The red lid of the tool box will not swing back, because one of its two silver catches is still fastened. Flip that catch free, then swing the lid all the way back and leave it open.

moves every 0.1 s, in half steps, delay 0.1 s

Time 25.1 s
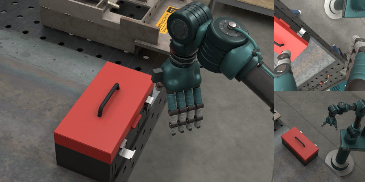C543 R538670419500600500539500408126t500424645i535574647m512574647r488574647l465574647

hold
R499508513505502504500
R496518533510506511500
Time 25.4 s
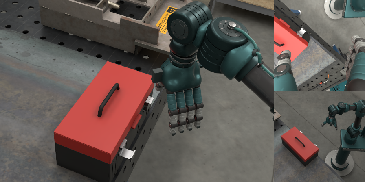C543 R538671420499600501538501408126t500424645i535574647m512574647r488574647l465574647

R494532557518512519500
R491542577523516526500
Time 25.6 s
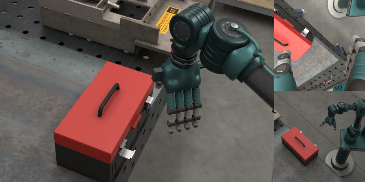C543 R537674426493600507535509407126t500424645i535574647m512574647r488574647l465574647

R489550592523528528500
R489554601515546529500
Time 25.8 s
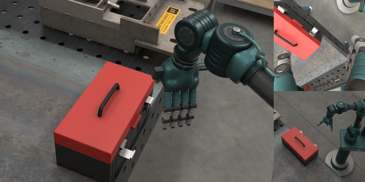C543 R536679435485598516525519405126t500424645i535574647m512574647r488574647l465574647

R487556602505562533500
R488554600498574539500
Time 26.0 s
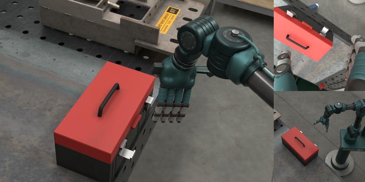C543 R534684445478595522503523403126t500424645i535574647m512574647r488574647l465574647

R488554600489582543500
R488554598482584549500
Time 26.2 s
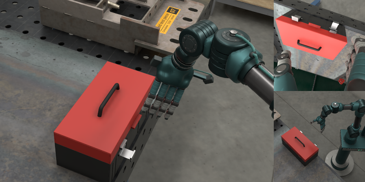C543 R533690456471592526472518406126t500424645i535574647m512574647r488574647l465574647

R489556602473586554500
R489556602466586559500
